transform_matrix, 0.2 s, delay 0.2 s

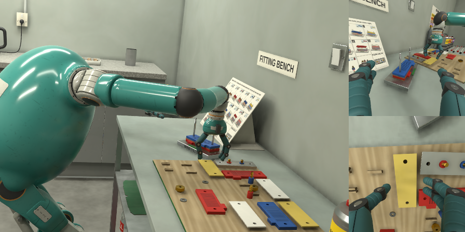R 521 -345 62, 1 0 -100, 94 -34 1, 68, tips 0 -43 146, 12 42 147, -12 42 147. L 559 19 129, 42 -90 -9, -91 -42 0, 126, tips 0 75 145, 12 -74 147, -12 -74 147. Base. Camera -479 -1547 583, 54 80 -24, 84 -53 11
right matrix: 0.336 0.942 0.006 0.521 0.942 -0.336 -0.003 -0.345 -0.001 0.006 -1.000 0.062; gripper: 0.068; thumb: 0.000 -0.043 0.146; index: 0.012 0.042 0.147; middle: -0.012 0.042 0.147
left matrix: 0.034 -0.908 0.417 0.559 -0.078 -0.418 -0.905 0.019 0.996 -0.002 -0.085 0.129; gripper: 0.126; thumb: 0.000 0.075 0.145; index: 0.012 -0.074 0.147; middle: -0.012 -0.074 0.147
base: 0.000 0.000 0.000

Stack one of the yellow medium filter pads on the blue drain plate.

right matrix: 0.344 0.939 0.006 0.517 0.939 -0.344 -0.003 -0.351 -0.001 0.006 -1.000 0.057; index: 0.012 0.041 0.147; middle: -0.012 0.041 0.147
left matrix: 0.033 -0.908 0.417 0.559 -0.078 -0.419 -0.905 0.019 0.996 -0.003 -0.085 0.129
